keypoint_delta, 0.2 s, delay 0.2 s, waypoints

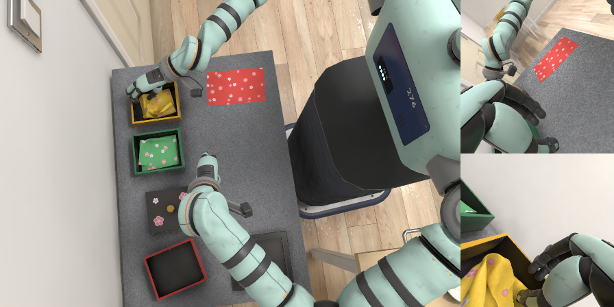R -249 885 343, -40 91 -14, -86 -42 -28, 23, tips 13 21 105, 18 57 106, 3 57 105. L -55 795 123, 0 100 0, 12 0 -99, 26, tips 13 -20 104, 18 -59 105, 3 -59 105. Base. Camera 918, -2 98 21, 100 2 0

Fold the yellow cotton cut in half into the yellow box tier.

R501505500496498499504502502t500500500i500500500m500500500 L500500499499500506501500497t499499500i500501500m500501500 B500501500
